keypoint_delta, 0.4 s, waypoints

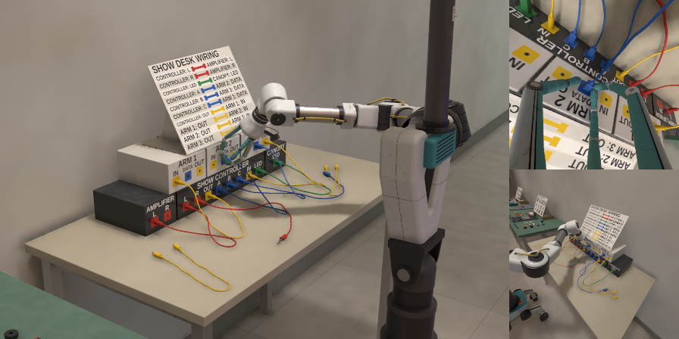R -85 799 2221, -51 81 29, -50 -1 -87, 20, tips 0 -36 199, 6 3 199, -6 3 199. Base. Camera 940, 0 35 94, 100 -1 0

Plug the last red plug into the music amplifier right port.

R544481459485499484497500478t500500500i500500500m500500500 B500500500
